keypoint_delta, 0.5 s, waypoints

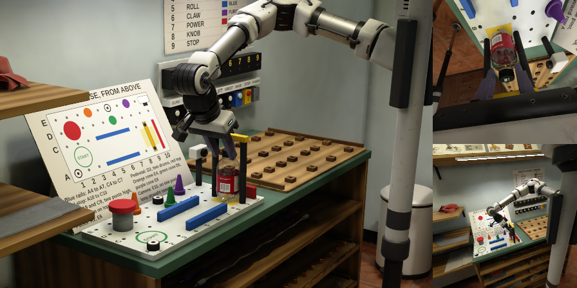R 21 430 1470, 32 84 43, -81 1 58, 37. Base. Camera 568, 0 27 96, 100 -1 0

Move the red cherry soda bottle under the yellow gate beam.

R475483465499499501499499501
